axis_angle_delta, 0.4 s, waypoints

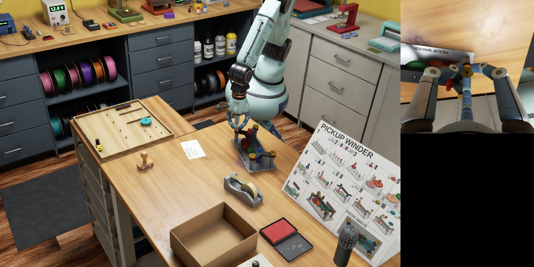R -17 -478 884, 0 0 -100, -35 94 0, 17, tips 0 -17 145, 14 8 146, -15 8 146. Base. Camera 533 -1814 1824, -40 73 -56, 88 48 1

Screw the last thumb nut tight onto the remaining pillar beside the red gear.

position: 0.0 0.0 0.1; rotation: 0.00 0.00 -1.00 15.8; gripper: 0.2; thumb: 0.0 0.8 -0.3; index: -1.1 -0.6 -0.5; middle: 1.2 -0.6 -0.6
base: 0.0 0.0 0.0
